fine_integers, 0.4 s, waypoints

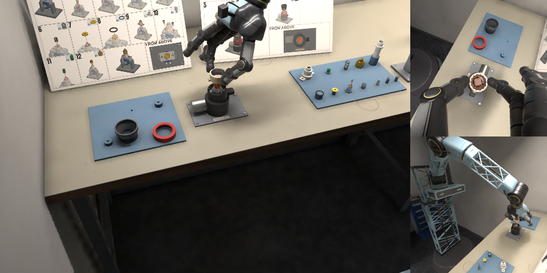R 799 142 133, -16 52 -84, 94 33 3, 37, tips 0 -31 176, 30 96 176, 0 29 178, -30 95 176. Base. Camera 87 403 693, 66 -20 -73, -30 -95 0
79884,14201,13295,-15291,-21686,-4780,3652,0,-3122,17570,3034,9585,17624,0,2860,17767,-3034,9451,17606,0,0,0

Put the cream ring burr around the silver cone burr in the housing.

79862,14257,12263,-15347,-21659,-4794,2162,0,-2194,17262,3034,9557,17637,0,1487,17406,-3034,9439,17609,16,3,0
